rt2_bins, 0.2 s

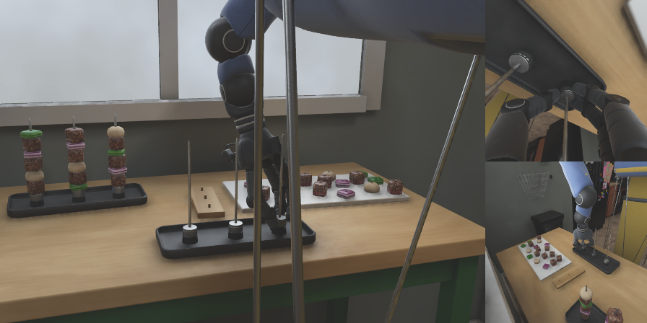R 617 -104 43, -32 -20 -93, 54 -84 -1, 20, tips 0 -22 177, 15 21 179, -15 19 178. Camera -246 346 414, 89 -38 -26, -39 -92 2

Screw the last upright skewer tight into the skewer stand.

0 128 127 128 128 128 128 248 128 135 126 128 127 126 128 125 126
